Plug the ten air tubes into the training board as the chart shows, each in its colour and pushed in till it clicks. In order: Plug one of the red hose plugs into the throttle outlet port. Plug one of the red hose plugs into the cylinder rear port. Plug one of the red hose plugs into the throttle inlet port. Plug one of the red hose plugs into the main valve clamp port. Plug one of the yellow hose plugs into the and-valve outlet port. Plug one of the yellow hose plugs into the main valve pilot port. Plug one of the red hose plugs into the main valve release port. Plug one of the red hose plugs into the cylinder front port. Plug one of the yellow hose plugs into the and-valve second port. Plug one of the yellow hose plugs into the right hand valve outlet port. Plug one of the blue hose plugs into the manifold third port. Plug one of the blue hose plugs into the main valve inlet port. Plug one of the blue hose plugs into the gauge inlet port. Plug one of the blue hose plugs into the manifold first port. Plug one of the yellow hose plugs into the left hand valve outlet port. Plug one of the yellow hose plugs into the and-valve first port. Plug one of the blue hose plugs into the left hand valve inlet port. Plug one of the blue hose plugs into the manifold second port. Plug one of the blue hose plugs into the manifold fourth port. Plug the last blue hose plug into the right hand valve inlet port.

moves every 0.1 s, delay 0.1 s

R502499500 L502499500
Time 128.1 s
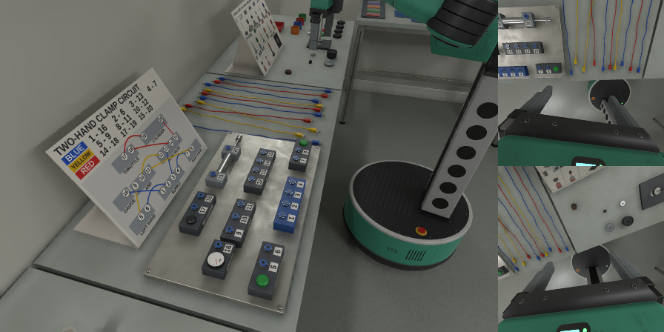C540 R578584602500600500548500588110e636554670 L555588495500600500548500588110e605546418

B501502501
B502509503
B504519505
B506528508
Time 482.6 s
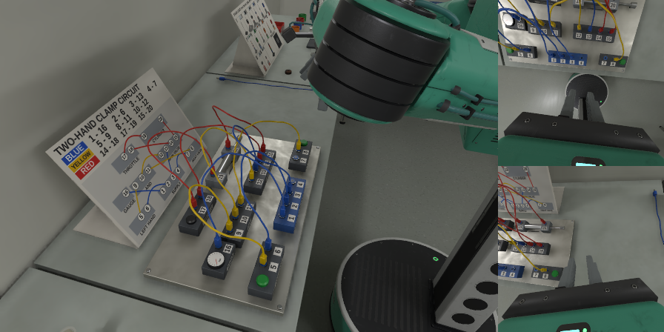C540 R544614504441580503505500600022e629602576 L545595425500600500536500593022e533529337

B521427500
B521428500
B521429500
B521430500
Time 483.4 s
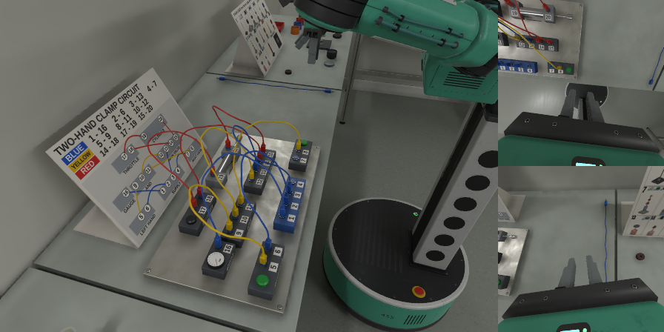C540 R547614564441580503504500600022e632602635 L548595485500600500536500593022e537529397

B515447500
B515452500
B513456500
B511462500
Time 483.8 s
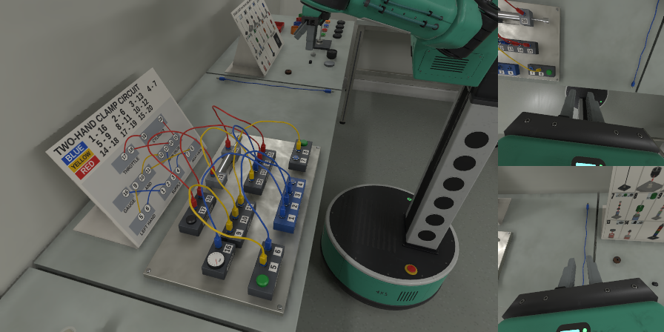C540 R548614587441580503504500600022e633601657 L549595508500600500536500593022e538529418

B509467500
B508473500
B506479500
B505485500
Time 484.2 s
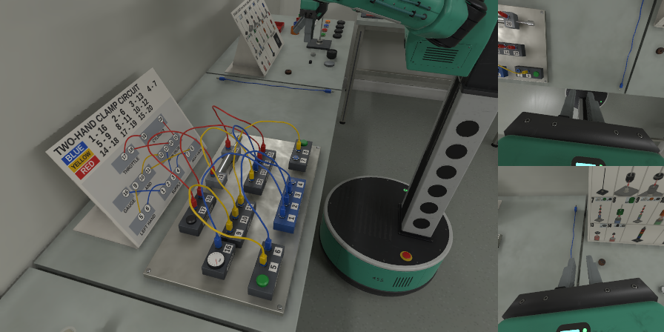C540 R549614600441580502504500600022e634602669 L550595521500600500536500593022e538529430

B503491500
hold
hold
hold
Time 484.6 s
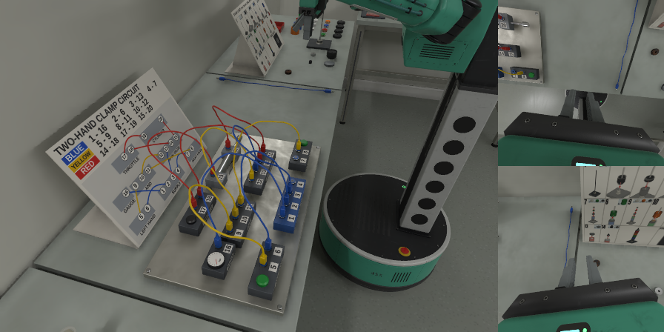C540 R549614603441580502504500600022e634602672 L550595525500600500536500593022e538529433

hold
hold
R498499500503497500500
R495498499506494499504
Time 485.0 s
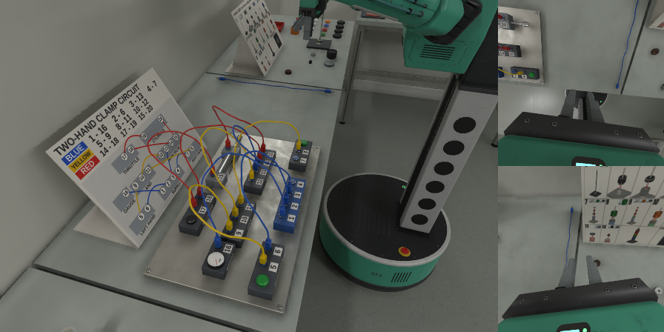C540 R549614603441580503504500600022e634602671 L550595524500600500536500593022e538529433

R491498498509491498500
R488498499512488498500
R486496500514487498500
R485496500514486497500
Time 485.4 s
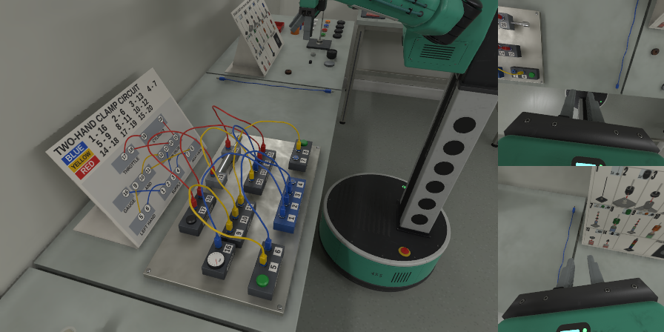C540 R544614603442581506489485598026e627598670 L550595524500600500536500593022e538529433

R485496499514486497500
R485497498513486498500
R485496499513487498500
R485497500514487498500
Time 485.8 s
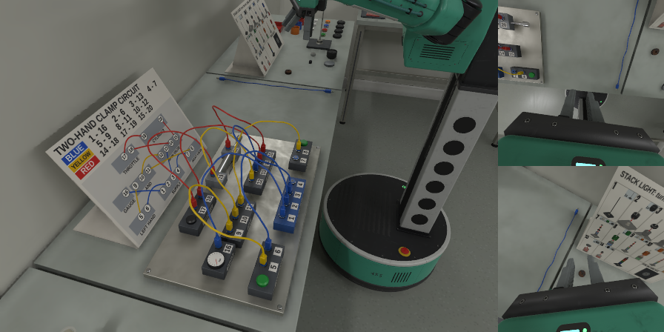C540 R538613603444582510469468589026e620594668 L550595524500600500536500593022e538529433

R486497499514487498500
R486496499513487498505
R486496499513487497500
R486497499514486497500
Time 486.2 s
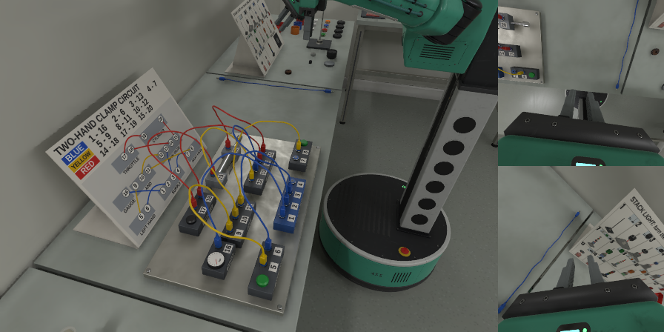C540 R531612602444581516452453574031e614589666 L550595524500600500536500593022e538529433

R486496499514486498500
R486496499513487498500 L502500500
R485496500513487498500 L506504501499500498500
R485496499513487498500 L510510503499500496505
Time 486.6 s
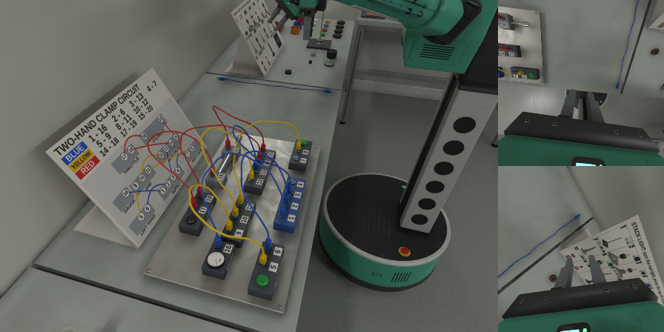C540 R525611602443580521438442553031e609585664 L550595524500600500536500593022e538529433

R485496498513486498500 L514516506498499493500
R485495498514486498500 L518521508497499491500
R485495499514487498500 L520524510496499490500
R485496499513487498504e489485494 L520524511497499490500
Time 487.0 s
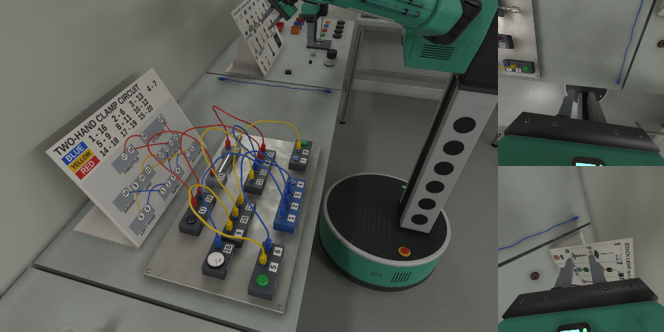C540 R518609602441577525428436527031e604580662 L556603527511599496535500594027e534534440

R486495499513487498500 L520523512497499490500
R487495499514486498500 L520523513497499490500
R486496499514486497500 L519523513497499490500
R485497500513487497500 L518522513497499490505e492518524
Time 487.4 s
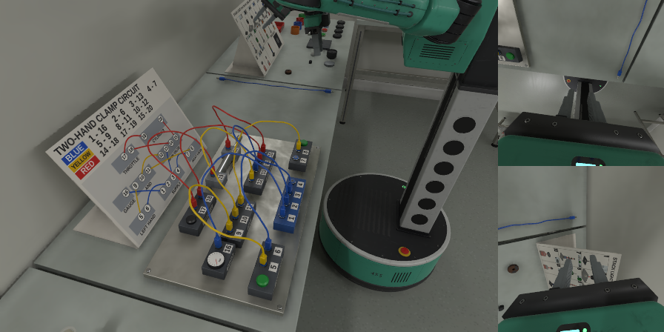C540 R511608601439574528423436499035e600574659 L564613532525596491534500594027e530541450

R485496499513487498500 L517521514497499490500
R485495499513486498500 L518521515497499490503
R485495499513486498500 L517522515497499489500
R485496498514487498500 L516522516497499489500
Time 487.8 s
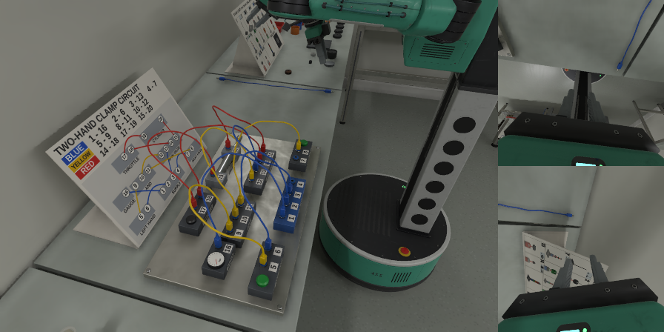C540 R504607601436571530423442472035e597570657 L571622538539591487532499595030e527550459

R484496498514487498500 L516522516497499490500
R485496497513486498504 L516522516497499490503
R485496499513486497500 L515522518496499490500
R485495498513487498500 L513521519496499489504
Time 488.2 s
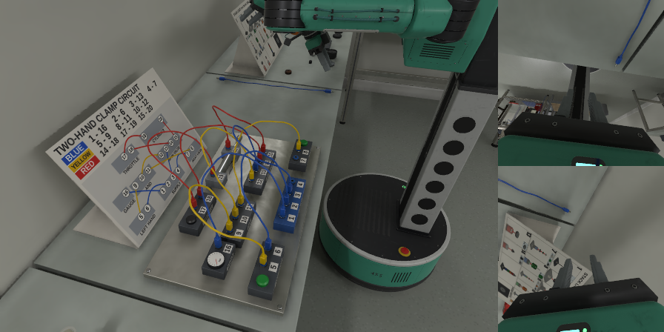C540 R498606601432567530429453447039e594565655 L577632545553583483531499595033e526561470

R485495498514487498500 L512520520497499489500e502527525
R485495498514486498500 L511520520497499490500
R485496498513486497500 L511520520497499491500
R485496498513487498500 L511520521497499491504
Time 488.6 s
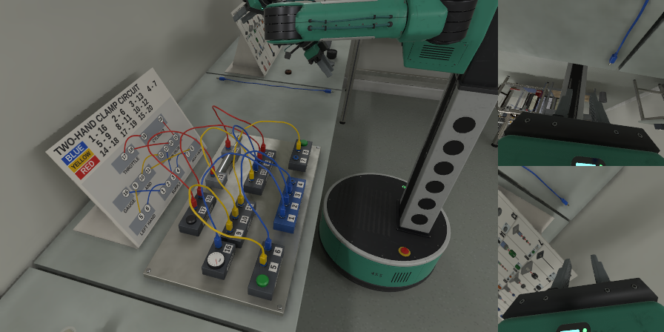C540 R491604600429564530440468426039e592562652 L582641554565573480530500595034e527572480

R485497497513487498500 L510520521498499492500
R485497497514486498500e494489492 L508519521498499493500
R485496497514486498500 L507517521499499494500e510521525
R485496497513487498500 L507515521499500495500
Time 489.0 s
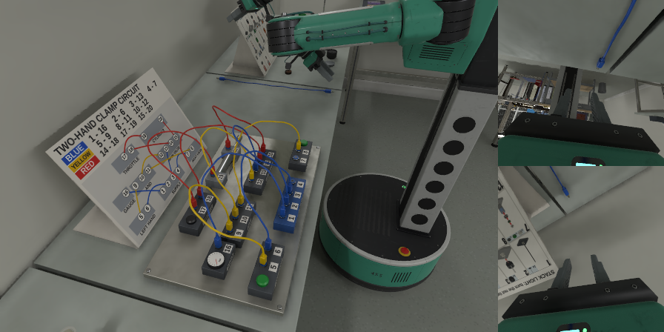C540 R484603599425560528455486412039e590557649 L585649563574564478529500596038e531583490

R487495498510489498500 L506512518499500496500
R492499499507492498500 L506511513499499497505
R496497499504496499500 L503505507
L502501502500500500500
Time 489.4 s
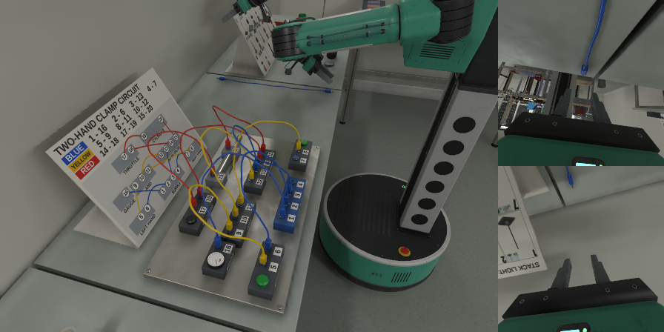C540 R479602599423559525468499405039e588554647 L587654570578559477528500596043e534588496

L501499499500500500497
hold
hold
hold
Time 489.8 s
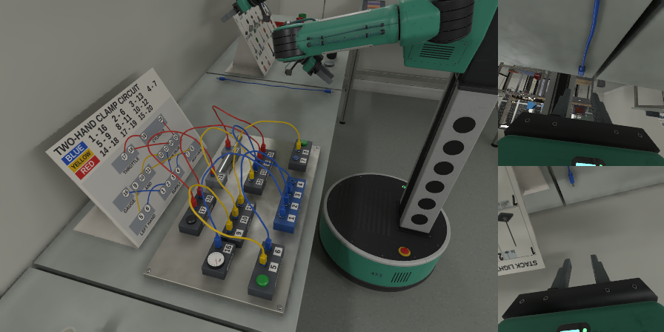C540 R479602599423559525468500405039e588554647 L587654570578559477528500596040e534588496

L500502498500500500483
L499504497
L499507496
L500510496500499500500
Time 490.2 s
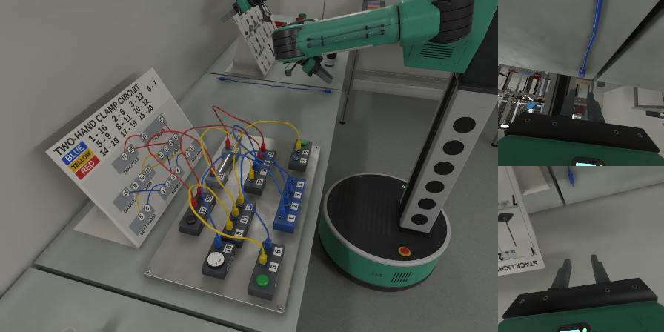C540 R479602599423559525468500405039e588554647 L587656569578559477528500596023e534589496

L501512496
L501513496
L500512498
L501511499
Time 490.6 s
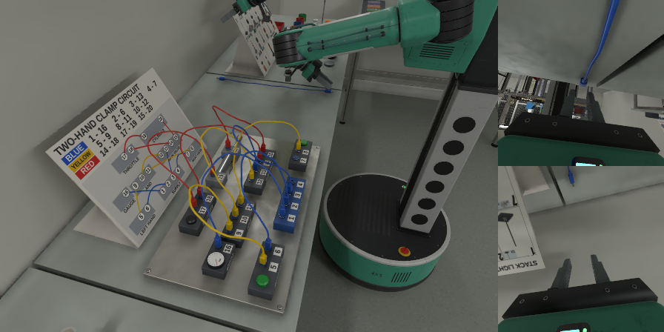C540 R479602599423559525468500405039e588554647 L587662568578558478527500596023e535593495

L501509499
L501508499
L500506499
L501504500e500499503
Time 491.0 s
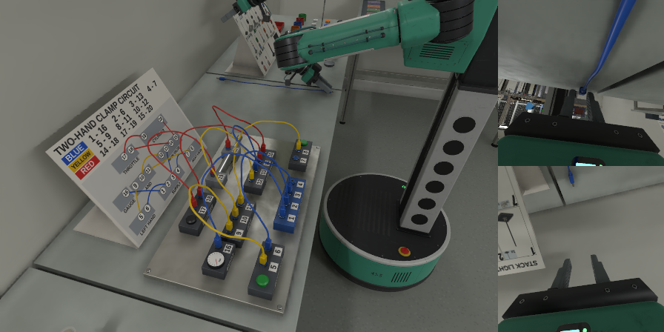C540 R479602599423559525468500405039e588554647 L587665568578558478527500596023e536595496

Le500498503
hold
hold
hold
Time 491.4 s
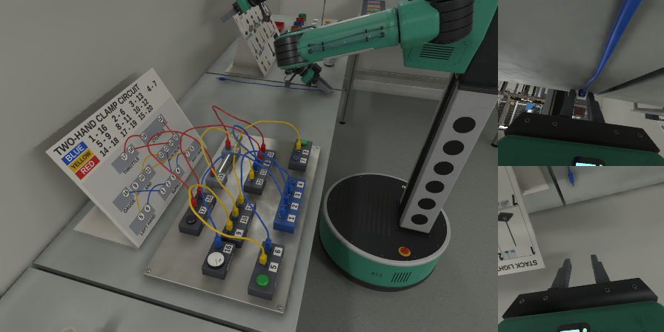C540 R479602599423559525468500405039e588554647 L587666568578559478527500596023e536594496

L501499499500500501477
hold
hold
hold
hold
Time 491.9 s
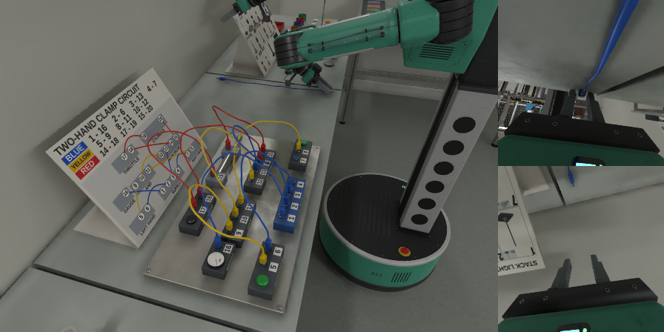C540 R479602599423559525468500405039e588554647 L587666568578559478527500596014e536594496

hold
hold
hold
L501492498501500502500
L501485497502501505500
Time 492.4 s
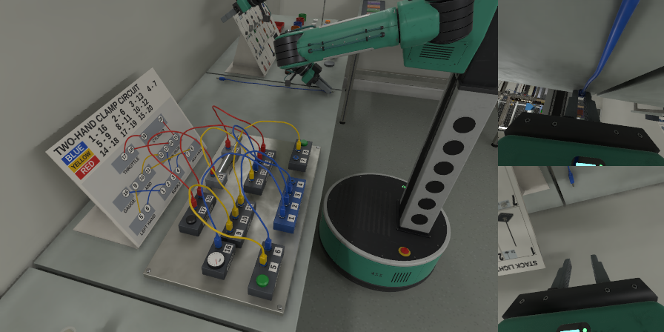C540 R479602599423559525468500405039e588554647 L587665568577560478527500596012e536593496

L501479495504501509500
L501478493505502512500
L501482492505502513500
L501488492505502513500
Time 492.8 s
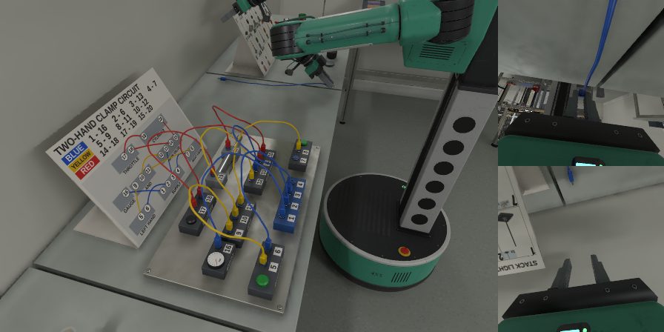C540 R479602599423559525468500405039e588554647 L587657566566573481530499596012e532582492

L501492491505502513500
R501501499500500500505 L501492491505503513500e495473498
R502509498 L501493490505502513500
R503519497501501500500 L500493490505502514500
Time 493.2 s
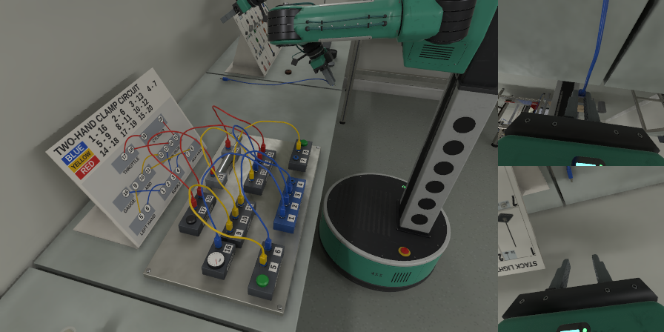C540 R479604599423559525468500405044e588555647 L587654562551585485533498594012e529571491

R504533495501503500500 L499494488505502514500
R505543494500503501500 L498494487505502514500
R506548495500503501500 L498496486505502513500
R507547496500504500500 L499496486505502513500
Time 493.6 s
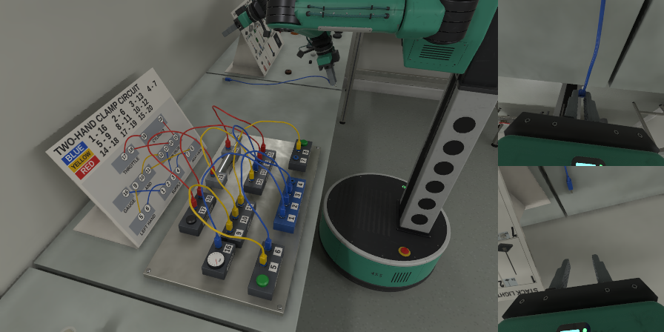C540 R480620597424559529465500406044e586565645 L586652557532594490536497593012e528561489

R508547495500504500500 L498497485504502514500
R508547495500503500500 L497497484505503514500
R508548496500503500500 L496498483505503514500e501478499
R507545495500503500500 L496498484505502513500e502480500
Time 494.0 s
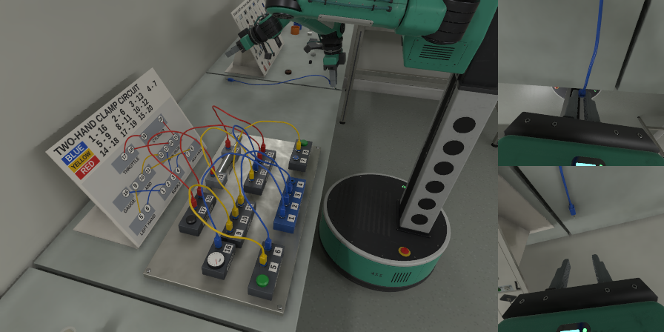C540 R483640595426559532460500408044e585577641 L585651551513599496540498592012e529552489

R506537495500503501500 L497498487504501511500
R505527497 L498499489502501508500
R503514499500501500500 L499499494501501505500
hold
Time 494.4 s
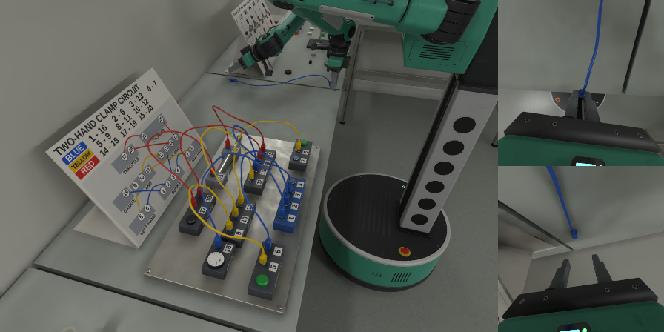C540 R485653594427559535457500410044e584585637 L584651547500600500541500591012e529548489

hold
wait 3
R501498500 L501500500
hold
hold
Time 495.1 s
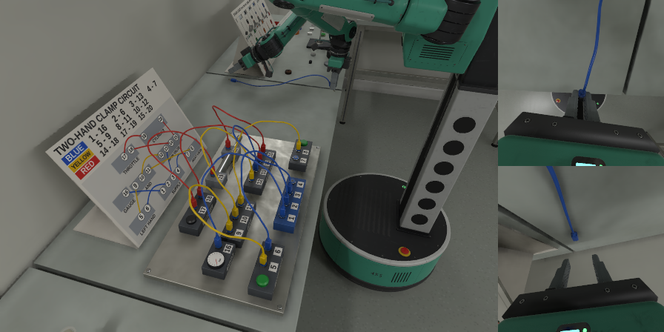C540 R485653594427559535457500410044e584584637 L584651547500600500541500591012e529548489

hold
R501501501501500500479
R500504503501501500500
R500508503
R500511503500501500500
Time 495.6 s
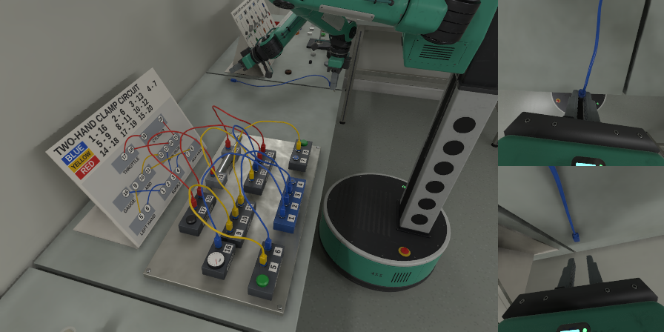C540 R485655595427559536456501410023e584586637 L584651547500600500541500591012e529548489

R500513503500501500500
R500513502
R500513501
R501513500
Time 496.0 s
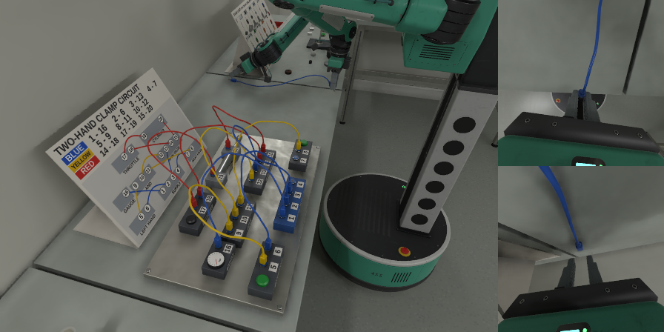C540 R484661596428559536456501410023e585589635 L584651547500600500541500591012e529548489

R501511500
R502509499
R501506499
R501504500
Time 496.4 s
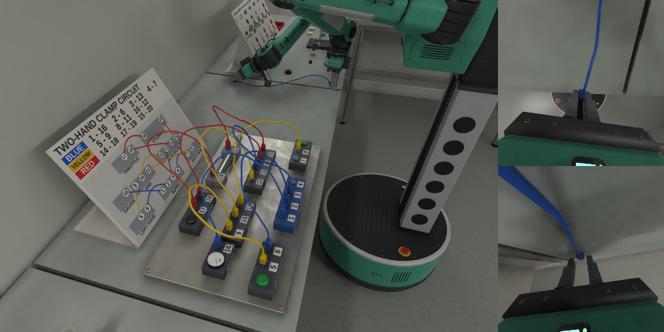C540 R484665596428559536456501410023e585592634 L584651547500600500541500591012e529548489

hold
hold
hold
R501499500500500500477
hold
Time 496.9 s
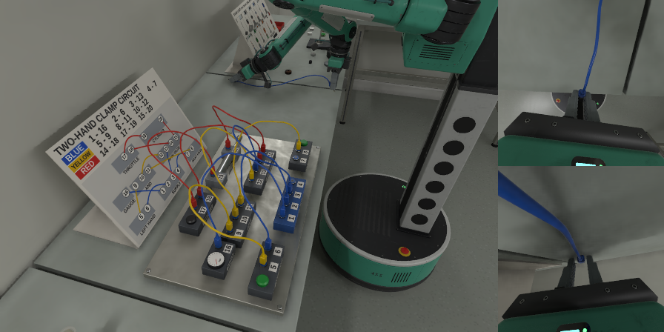C540 R484666596428559536456501410023e585592634 L584651547500600500541500591012e529548489

hold
hold
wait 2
R505490498499501501500e499494502
R510479497497503501500
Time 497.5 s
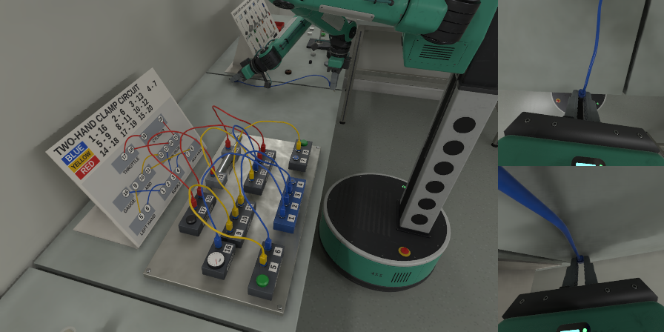C540 R484666596428559536455501411012e585591635 L584651547500600500541500591012e529548489

R515467495495506501500
R518462494492508502500 L501499500
R518459494489511504500 L498496498501500501500
R517461495487513504500 L493493497501500502500
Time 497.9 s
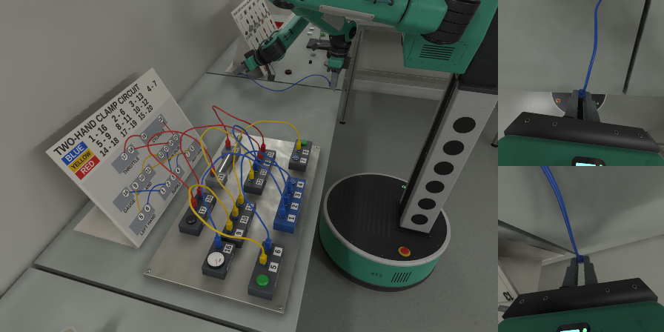C540 R491652595429560537448491415012e587586641 L584651547500600500541500591012e529548489

R515463495487514504500 L487489495502500504500
R514464496487514504500 L483487494502500505500
R514466498487514504500e502492506 L481486492502500505500
R514466499487514504500 L481486492502500505500
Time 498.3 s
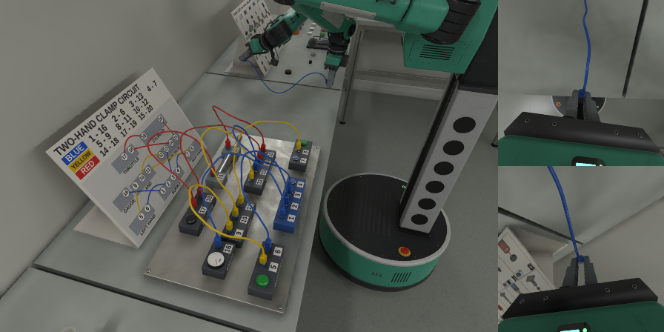C540 R497637593433563539433473431012e589583645 L578647545495600503542499591012e529542483

R514468498487514504500 L481485493503500506500
R514471498487514504500 L481484493503501506500e502483482
R514474498487514504500 L481484494502501506500
R514476498487514504500 L480484494502500505500
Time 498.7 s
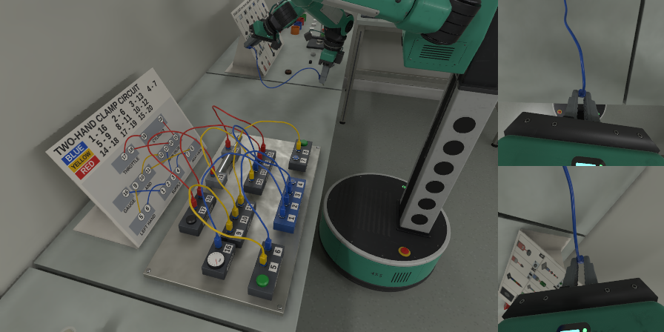C540 R502625592437567539424457452012e590581647 L569641542487599507542499591012e530535475

R513480498486514503500 L481485493502500505500
R512482497487514504500 L481484493503500506500
R513485496487514504500 L481485493503500506500
R514488496487514504500 L481485493502500505500
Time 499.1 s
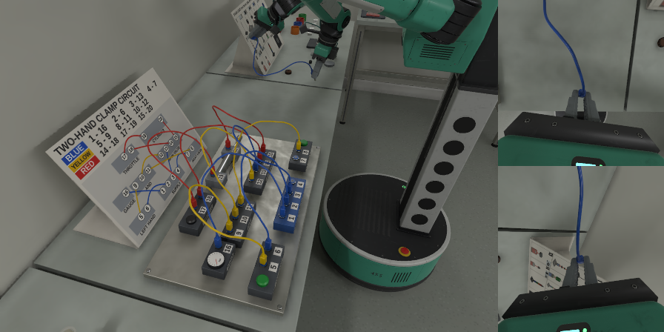C540 R507617591441571538419446478012e591583648 L561634539480597511542499591012e531531466

R514492497487513504500 L481484493502500505500
R514494497487513504500 L481484494502500506500e506487481
R514494497487514504500 L482485494502501506500e506488482
R513494497487514504500 L482485494502501506500e505490481
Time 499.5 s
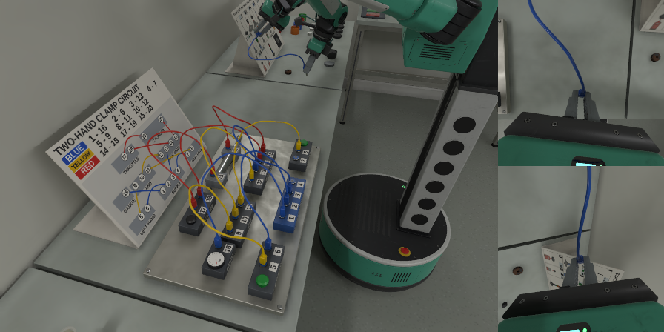C540 R513613590444575535421439505012e593587648 L552628537472595514543499590012e533526458

R513494497487514504500 L482484494503500505500e505492481
R513495497487514504500 L482485493503500505500
R513495496487513504500 L481484493502500506500
R513495496486513504500 L481484493502500506500
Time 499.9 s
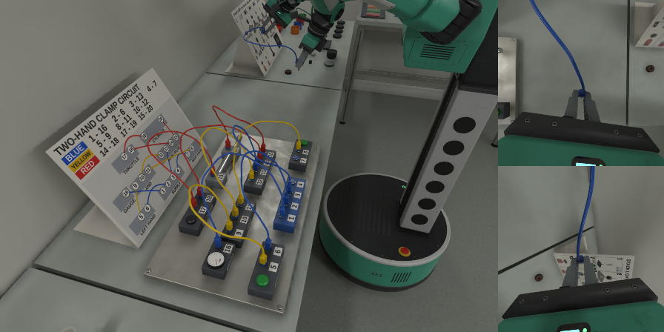C540 R518611589447579531428438532012e595592648 L545622534466592518543499590012e536522450

R513495497486514504500 L481484493502500505500
R512495497487514504500 L481484493503500505500
R512496496487514504500 L481485493503500506500
R513496496487513504500e504504503 L481485494502500506500e505504479
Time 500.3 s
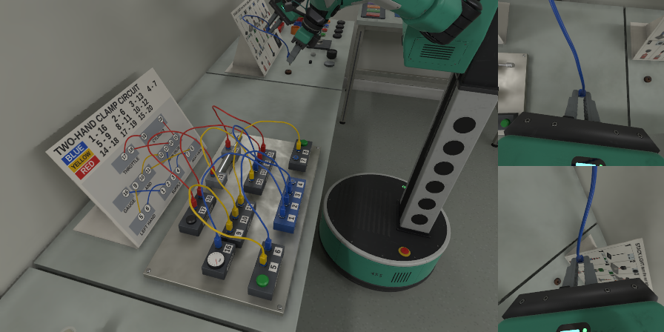C540 R523610587448581526440443557012e597598647 L536616531459589521544499590012e539521440

R513496496487513504500e504496507 L481484495502500506500e503510478
R512496496487514504500e504492508 L482483495502500505500e504509478
R511497496487514504500e504494507 L482484494503501505500e506503481
R511497496487513504500e506502505 L482485494503501506500
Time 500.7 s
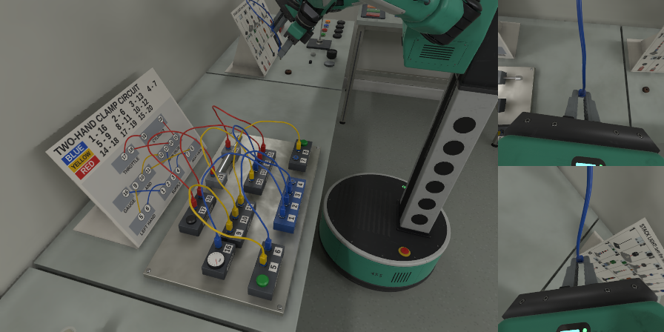C540 R527608586447582521457453577012e599595651 L528609529452585524544499590012e541523432

R512497497486513504500e506506504 L486487495502500505500
R512497497486514504500e506501506 L490490497501500503500
R511497498487514504500e506501505 L495494499501500502500
R511497497487513504500e507507502
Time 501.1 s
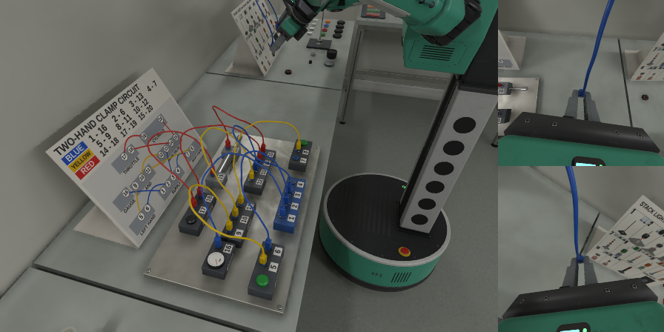C540 R532607584446583515477468592012e601596653 L522605527448581526545500589012e543523427

R512499496486513504500
R512498497486514504500 L501499500
R511498497487514504500
R510499497488513504500
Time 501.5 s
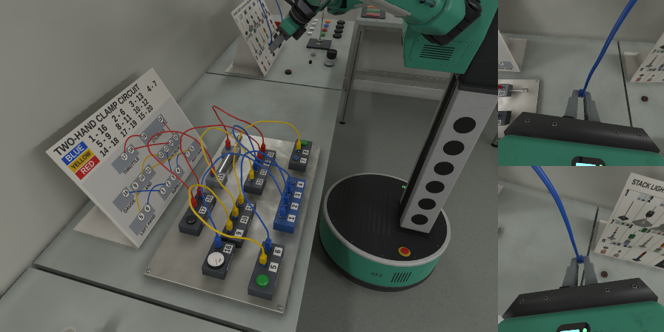C540 R536607583444582510497486599012e604603652 L522605527447581527545499590012e543523427

R509499497490511503500
R507499498492508502500
hold
R502499500499501501500
